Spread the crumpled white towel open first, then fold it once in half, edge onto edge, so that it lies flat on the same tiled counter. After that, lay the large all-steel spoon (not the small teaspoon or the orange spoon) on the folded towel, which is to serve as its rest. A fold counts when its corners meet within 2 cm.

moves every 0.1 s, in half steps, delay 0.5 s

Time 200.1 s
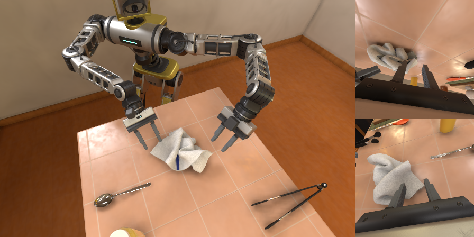C554 R476649328541566438413509452047e398611408 L532643323454582466560500420034e571606412

R500510500 L494510496
L499504498
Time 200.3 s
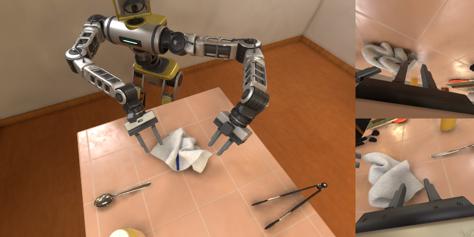C554 R477653326541567438413509452047e400614408 L528647320454582466560500420033e570610409

L499502498
hold
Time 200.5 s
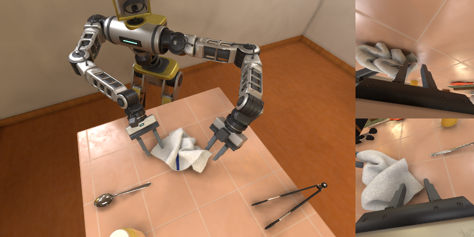C554 R477657325541567438413509452047e401616408 L526651319454582466560500420033e569612407

R500506500502500499490 L500500500500500500467
R500506500502500499490
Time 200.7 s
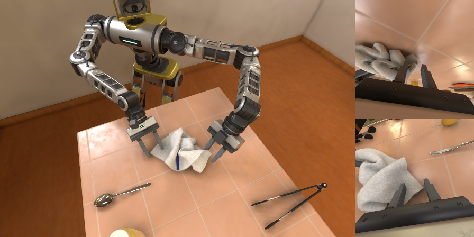C554 R477657325541566437413509452047e401616408 L525652318454582466560500420033e569613407

R503506503502500499490
R505506502503500501490
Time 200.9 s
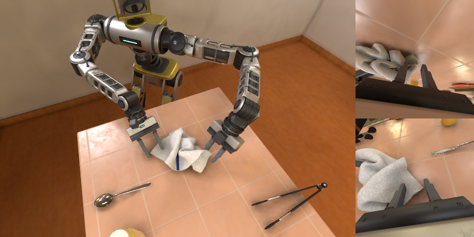C554 R477657325541566437413508452047e401616408 L525652318454582466560500420033e569613406

R505504502503500501490
R503504501500500500490
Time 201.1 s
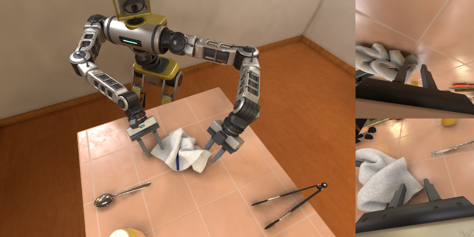C554 R477657325541566437413508452039e401616408 L525652318454582466560500420032e569613407

R500504500500500500490
R497506499502500499491
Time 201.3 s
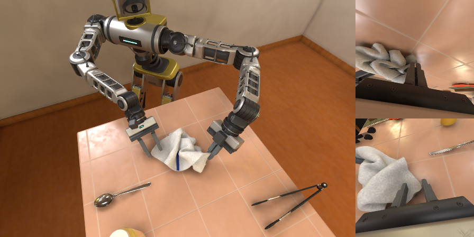C554 R477657325541566437413509452029e401616408 L525652318454582466560500420003e569613407

R497506499503500501495
R497506499501500502495
